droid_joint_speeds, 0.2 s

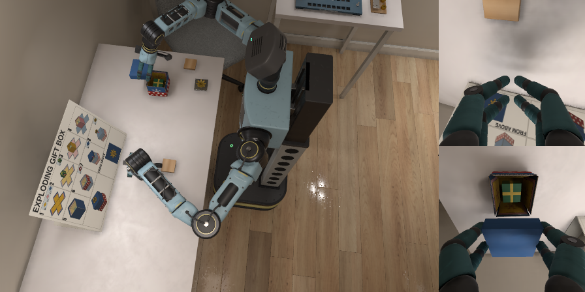R joints 93 41 -80 97 81 -89 -36, 547 -144 942, 29 6 -96, -4 100 5, 81, tips 19 -48 131, 19 49 131, -19 49 132, -19 -48 131. L joints 71 68 -68 109 82 -76 -44, 514 269 872, 30 -19 -94, -7 97 -22, 6, tips 19 11 131, 19 -11 131, -19 -12 131, -19 11 131. Torso joints 588. Base. Camera 160 630 2118, 3 -37 -93, -99 -13 2

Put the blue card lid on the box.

[-0.06, 0.20, 0.03, 0.43, 0.03, -0.03, 0.26, 0.41, 0.000, 0.000, 0.000, 0.000, 0.000, 0.000, 0.000, 0.000, 0.000, 0.000, 0.000, 0.000, 0.00, 0.00, 0.00, 0.00, 0.00, 0.00, 0.00, 0.95, 0.000, 0.000, 0.000, 0.000, 0.000, 0.000, 0.000, 0.000, 0.000, 0.000, 0.000, 0.000, 0.001, 0.000, 0.000, 0.00]
